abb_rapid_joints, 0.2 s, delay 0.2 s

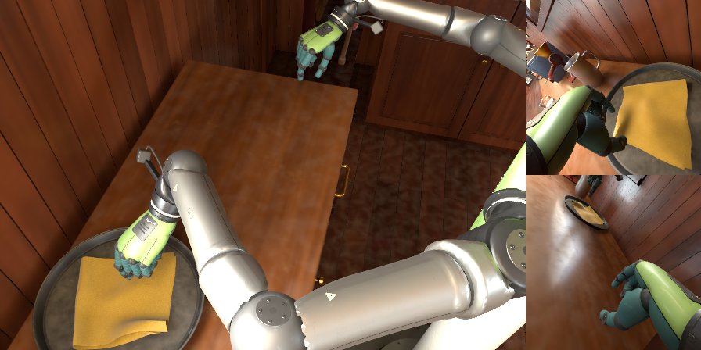R joints 75 32 -67 65 113 -64 -55, 662 -102 145, 5 25 -97, 22 94 25, 29, tips 15 17 124, 15 78 125, 6 43 75, -10 40 66, -21 39 60. L joints 111 66 -119 93 59 -97 113, 523 545 145, 0 8 -100, -3 -100 -8, 30, tips 15 -16 124, 15 -77 125, 6 -43 74, -10 -40 66, -21 -40 59. Camera 66 687 927, 44 -45 -78, -72 -70 0
T_ROB_R: MoveAbsJ [75.1,32.0,-67.2,64.8,112.8,-64.2,-54.7], vmax, fine, tool0;
T_ROB_R: g_MoveTo 29.1;
T_ROB_R: Set_thumb [15.2,16.5,124.5];
T_ROB_R: Set_index [15.2,77.8,125.2];
T_ROB_R: Set_middle [6.3,43.5,74.5];
T_ROB_R: Set_ring [-9.8,40.5,66.0];
T_ROB_R: Set_little [-21.5,38.9,59.5];
T_ROB_L: MoveAbsJ [110.8,66.3,-119.2,93.1,59.3,-96.6,113.3], vmax, fine, tool0;
T_ROB_L: g_MoveTo 29.6;
T_ROB_L: Set_thumb [14.8,-15.8,124.3];
T_ROB_L: Set_index [14.7,-77.3,125.2];
T_ROB_L: Set_middle [6.3,-43.5,74.3];
T_ROB_L: Set_ring [-9.7,-39.8,65.8];
T_ROB_L: Set_little [-21.1,-39.6,59.0];

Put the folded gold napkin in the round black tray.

T_ROB_R: MoveAbsJ [75.1,32.1,-67.2,64.9,112.8,-64.1,-54.6], vmax, fine, tool0;
T_ROB_R: Set_thumb [15.1,16.2,124.5];
T_ROB_R: Set_index [15.6,78.5,125.1];
T_ROB_R: Set_middle [6.3,43.2,73.8];
T_ROB_R: Set_ring [-9.8,40.5,66.2];
T_ROB_R: Set_little [-21.3,39.1,59.6];
T_ROB_L: MoveAbsJ [110.3,62.9,-118.2,105.4,62.2,-105.4,126.3], vmax, fine, tool0;
T_ROB_L: g_MoveTo 29.7;
T_ROB_L: Set_thumb [14.8,-15.9,124.3];
T_ROB_L: Set_index [14.6,-77.2,125.2];
T_ROB_L: Set_middle [6.3,-43.2,74.5];
T_ROB_L: Set_ring [-9.8,-40.2,65.0];
T_ROB_L: Set_little [-21.0,-39.6,59.1];
